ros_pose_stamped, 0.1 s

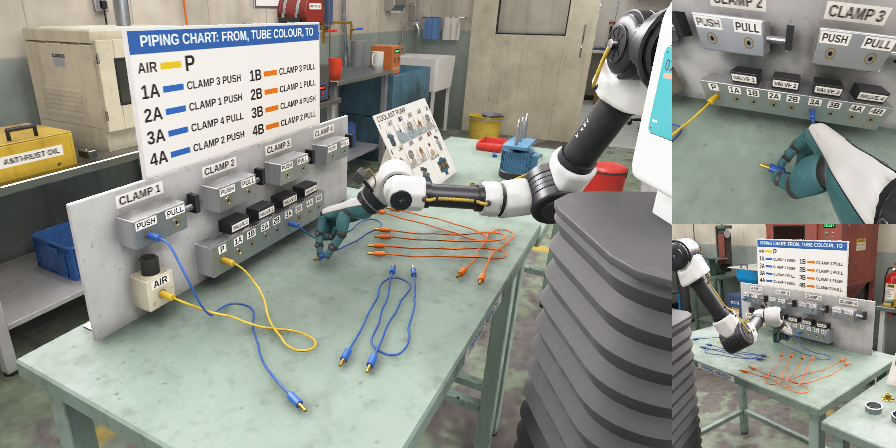R 512 -398 35, 33 38 -86, 76 -65 0, 0, tips 16 35 125, 16 57 126, 7 44 66, -10 42 59, -22 41 53. Base. Camera 486 638 528, 0 -92 -38, -100 0 1
pose: {position: {x: 0.5122, y: -0.3980, z: 0.0348}, orientation: {x: -0.877, y: -0.405, z: -0.237, w: 0.108}}
gripper: {position: 0.0000}
thumb: {thumb_x: 0.0161, thumb_y: 0.0355, thumb_z: 0.1248}
index: {index_x: 0.0159, index_y: 0.0571, index_z: 0.1257}
middle: {middle_x: 0.0065, middle_y: 0.0437, middle_z: 0.0663}
ring: {ring_x: -0.0099, ring_y: 0.0418, ring_z: 0.0586}
little: {little_x: -0.0219, little_y: 0.0406, little_z: 0.0531}
base: {forward: 0.0000, left: 0.0000, turn_left: 0.000}

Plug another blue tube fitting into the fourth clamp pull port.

pose: {position: {x: 0.4920, y: -0.4047, z: 0.0386}, orientation: {x: -0.902, y: -0.344, z: -0.243, w: 0.093}}
thumb: {thumb_x: 0.0171, thumb_y: 0.0440, thumb_z: 0.1223}
index: {index_x: 0.0169, index_y: 0.0486, index_z: 0.1232}
middle: {middle_x: 0.0065, middle_y: 0.0438, middle_z: 0.0664}
ring: {ring_x: -0.0100, ring_y: 0.0417, ring_z: 0.0590}
little: {little_x: -0.0213, little_y: 0.0406, little_z: 0.0536}
base: {forward: 0.0000, left: 0.0001, turn_left: 0.000}
